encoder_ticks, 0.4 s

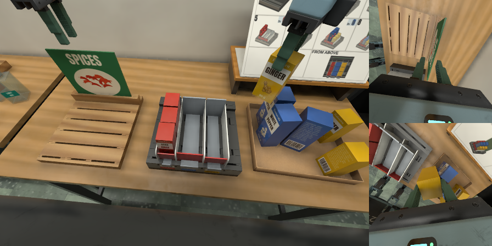R joints 148 35 -100 93 114 -96 6, 511 -180 1093, 1 0 -100, 78 -63 0, 49. L joints 142 45 -97 76 -76 103 -58, 574 333 1090, 0 0 -100, 100 0 0, 28. Torso joints 389. Base. Camera 193 6 1282, 58 5 -81, 8 -100 0
3729,2450,907,3108,3345,960,2116,49,3663,2555,940,2910,1184,3220,1383,28,389,0,0,2048

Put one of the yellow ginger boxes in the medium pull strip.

3716,2379,934,3098,3352,967,1998,43,3664,2555,940,2910,1184,3221,1383,28,389,0,0,2048
